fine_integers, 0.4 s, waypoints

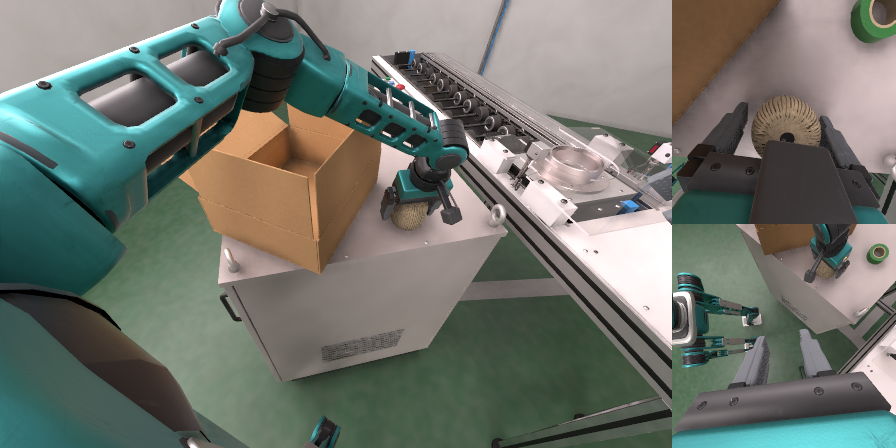R 419 -140 1093, -2 50 -86, 100 6 0, 43. L 576 118 832, 24 19 -95, 62 -78 0, 94. Camera 110 39 1254, 60 34 -72, 49 -87 0
41935,-14011,109294,-18633,-19737,-5108,4251,57583,11750,83158,-28375,-9895,-4429,9369

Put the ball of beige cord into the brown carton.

41947,-13988,109297,-18633,-19735,-5109,4251,57574,11749,83194,-28377,-9900,-4426,6169
